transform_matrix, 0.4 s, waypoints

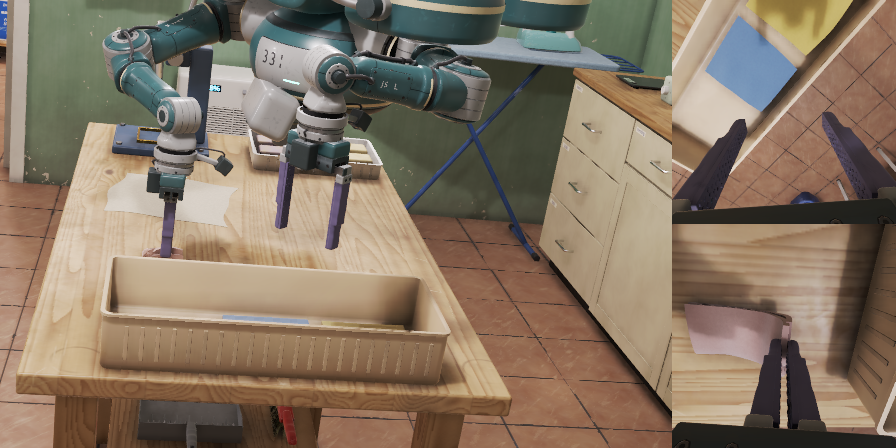R 324 -49 64, 4 2 -100, 73 68 4, 5. L 393 281 227, 0 0 -100, 0 100 0, 80. Camera 1497 1075 752, -78 -52 -35, -60 79 14
right matrix: -0.679 0.733 0.039 0.324 0.734 0.678 0.021 -0.049 -0.012 0.043 -0.999 0.064; gripper: 0.005
left matrix: -1.000 0.000 0.000 0.393 0.000 1.000 -0.001 0.281 0.000 -0.001 -1.000 0.227; gripper: 0.080

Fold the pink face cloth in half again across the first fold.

right matrix: -0.675 0.697 0.241 0.289 0.737 0.640 0.215 -0.082 -0.004 0.323 -0.946 0.073; gripper: 0.004
left matrix: -1.000 0.000 0.000 0.393 0.000 1.000 0.000 0.282 0.000 0.000 -1.000 0.227
